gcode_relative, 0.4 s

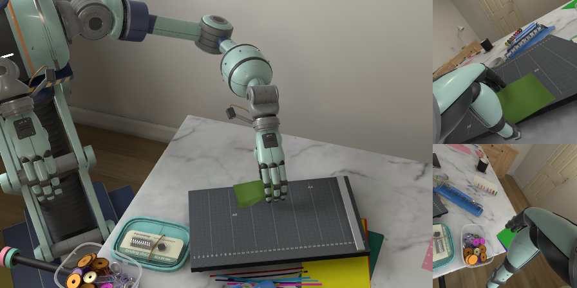R 515 11 1047, 0 0 -100, 100 0 0, 96, tips 15 -12 123, 21 106 124, 4 106 125, -13 107 122. L 550 481 813, 20 -10 -98, -95 24 -22, 83, tips 15 2 124, 21 -96 125, 4 -96 125, -12 -97 122. Camera 1459 49 1891, -69 24 -68, 39 92 -8

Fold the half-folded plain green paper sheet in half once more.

T2 G91 G1 X-1.7 Y-0.1 Z-3.4 A-0.2 B-0.9 C-0.3 S75.4
T2 M100 (thumb) 0.2 -4.6 0.8
T2 M100 (index) 0.0 2.9 0.2
T2 M100 (middle) 0.0 1.1 0.2
T2 M100 (ring) 0.0 5.2 0.0
